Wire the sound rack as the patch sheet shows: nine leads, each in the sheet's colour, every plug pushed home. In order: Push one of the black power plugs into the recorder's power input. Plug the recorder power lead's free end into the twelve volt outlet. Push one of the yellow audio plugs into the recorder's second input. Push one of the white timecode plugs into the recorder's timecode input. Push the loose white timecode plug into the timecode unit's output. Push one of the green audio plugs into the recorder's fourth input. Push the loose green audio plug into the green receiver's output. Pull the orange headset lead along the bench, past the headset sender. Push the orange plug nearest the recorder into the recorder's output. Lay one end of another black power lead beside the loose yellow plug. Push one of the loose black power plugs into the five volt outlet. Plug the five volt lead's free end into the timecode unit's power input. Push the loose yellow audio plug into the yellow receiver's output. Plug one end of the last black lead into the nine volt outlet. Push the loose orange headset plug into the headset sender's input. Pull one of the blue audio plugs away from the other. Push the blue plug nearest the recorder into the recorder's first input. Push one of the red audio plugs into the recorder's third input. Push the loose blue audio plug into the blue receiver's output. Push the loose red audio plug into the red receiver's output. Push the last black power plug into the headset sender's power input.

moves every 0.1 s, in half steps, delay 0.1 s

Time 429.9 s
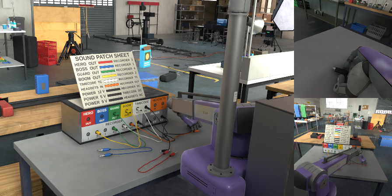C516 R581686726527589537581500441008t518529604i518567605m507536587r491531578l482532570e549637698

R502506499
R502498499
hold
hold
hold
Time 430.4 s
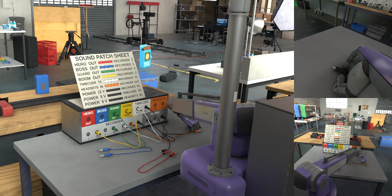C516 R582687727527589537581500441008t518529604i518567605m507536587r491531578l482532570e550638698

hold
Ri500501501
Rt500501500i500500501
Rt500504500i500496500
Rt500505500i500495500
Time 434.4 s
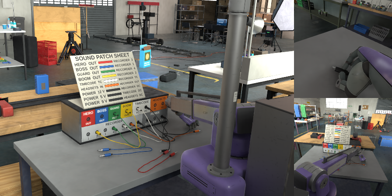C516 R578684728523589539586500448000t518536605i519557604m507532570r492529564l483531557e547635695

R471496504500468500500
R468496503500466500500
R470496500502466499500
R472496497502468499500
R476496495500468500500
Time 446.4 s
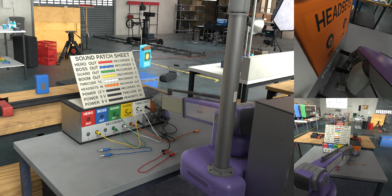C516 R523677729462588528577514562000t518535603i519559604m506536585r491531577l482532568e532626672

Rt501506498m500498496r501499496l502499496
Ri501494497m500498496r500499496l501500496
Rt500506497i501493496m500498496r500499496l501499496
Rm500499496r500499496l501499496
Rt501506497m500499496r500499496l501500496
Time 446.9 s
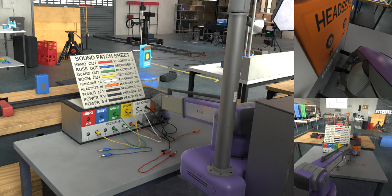C516 R522677729462588528577514562000t517536604i519558604m507533579r492529572l484530562e532626672

Rm500499496r500499496
R499498498t501510495i502489494m500499496r500499496
R495494498499500503500t501511494i502489493m500499496r500500496l500500498
R493494499497500503500m500500496r500500496
R491494499496500506500
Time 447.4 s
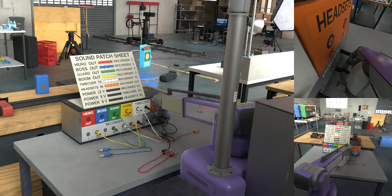C516 R522677729461588527577515562000t517537604i519558604m507532573r492529567l484531557e532625672

R491494499
R493494499t502510494m500501498r500500497
R495496498
hold
hold
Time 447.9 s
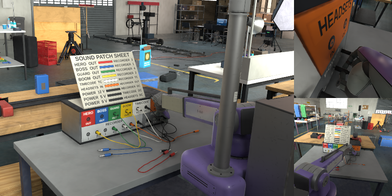C516 R521676728459588526577518561000t518537604i519558603m507533570r492528565l484531556e531625672

hold
R496498502t501515491i503485491r500501498
R495498504t502519487i504482487
R493496505
R492496506
R490496507
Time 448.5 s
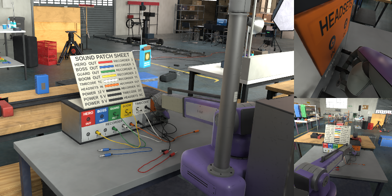C516 R521676729459588526577518561000t517537604i519557603m507533570r492529565l484531556e531625673

R489498509
R489498509
R489498509
R489498509
hold
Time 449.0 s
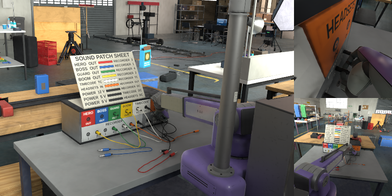C516 R520676730459588526577518561000t516537603i519558603m507533570r492529564l484531556e530625674

hold
R494500502
R496500500
R496500500t504513492i503487492m500500503r499500502l500501504
Rt502503497i500498498m500501510r499501507l500500505
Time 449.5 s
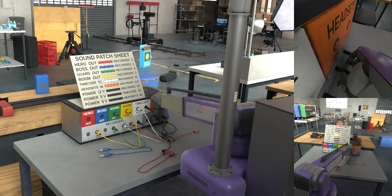C516 R520676730459587526577518561000t516537604i519558603m507533570r492529565l483531557e530625674

Rt501495501i499506501m500502510r500500508l500500511
Rt501493502i499507502r500502510l499501511
Rt501492503i499506502m500501503
Rt500497500m500501503r500501503
Ri500501500m500501503r499501501l500501502
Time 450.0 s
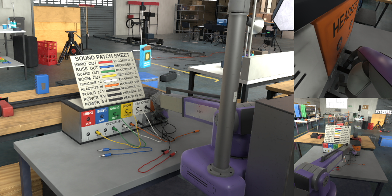C516 R519676730459588526577517562005t517530605i518566605m507535582r492531577l482532569e530625674

Ri500499500m499501503r499501501
Rt500501499m499501503
Rm499501503
Rm500501504
Rm500502504
R502498499m500502504
R503494497m500502504
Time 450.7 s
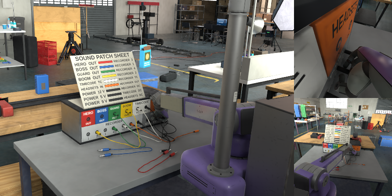C516 R519676730459588526577517562004t517531604i518565605m506536586r491532579l482532570e530624674

R506488493
R513480486
R522470480m500499499
R536470476499504498500m500499498
R548476475500510496500
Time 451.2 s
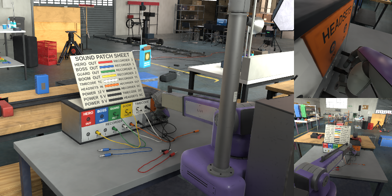C516 R522672727460588526577517562005t517531604i518565605m506537589r491532579l482532570e533620670

R564480473501518493500
R576478470501520491500
R583480471501524491500
R580486474501526491500
R570494481501530491500t500497500i499503500
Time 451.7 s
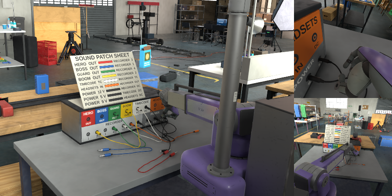C516 R540667720470590532587512548004t517531604i518565605m506537587r491532579l482532570e542617664

R553498486499532492500
R537500491498534494500i500502500
R531502491498536496500
R529504492498536496500
R530506494498536494500
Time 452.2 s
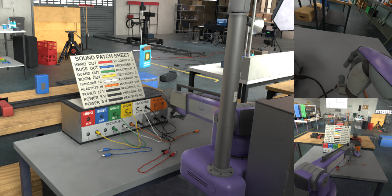C516 R552667718484591538597508522008t517528604i518567605m506537587r491532579l482532570e542617666

R531506496498536494500
R533506497498536496500
R533506495498536496500
R532506493498536496500
R531506491498536494500
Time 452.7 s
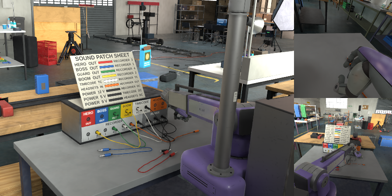C516 R560669716499592539599505490008t517528604i518567605m506537587r491532579l482532570e541620673

R532508493498536494500
R534510492498536496500
R535510491498536496500
R533512490498534496500
R530514494498534496500
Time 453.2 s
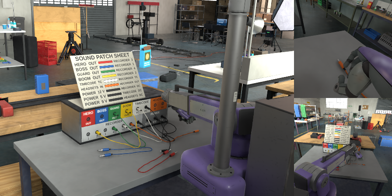C516 R569672714515592536592501460008t517528604i518567605m506537587r491532579l482532570e543623681

R528516495499536498500
R526516495499536498500
R524518494500536500500
R523520497500534500500
R520522496500534500500
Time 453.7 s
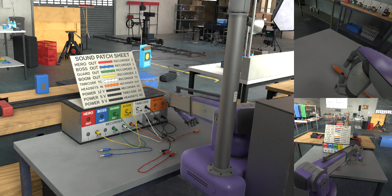C516 R576677713526592530575500434008t517528604i518567605m506537587r491532579l482532570e547628691

R520522496498534501500
R517520495498530501500
R516516496500526500500
R511512495500518500500
R510508498500514500500
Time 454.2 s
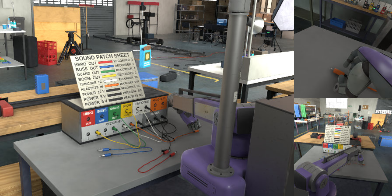C516 R580682712533592522556500417008t517528604i518567605m506537587r491532579l482532570e551632698

R506504499
hold
hold
hold
R501500497
R503504497500496500500
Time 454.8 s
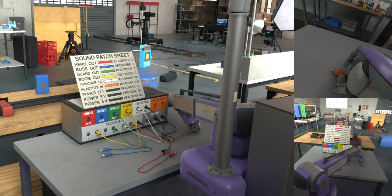C516 R581683712534592520552499415008t517528604i518567605m506537587r491532579l482532570e552633699

R502506495501492502500
R500506496501490502500
R500508496501492502500
R501508497
R501508497
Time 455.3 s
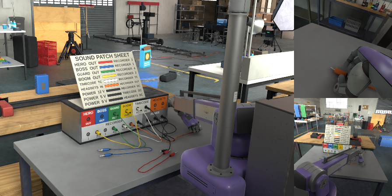C516 R581685711532592522557500418008t517528604i518567605m506537587r491532579l482532570e552635697

R500508500
R500510500
R500508500
R502498499
hold
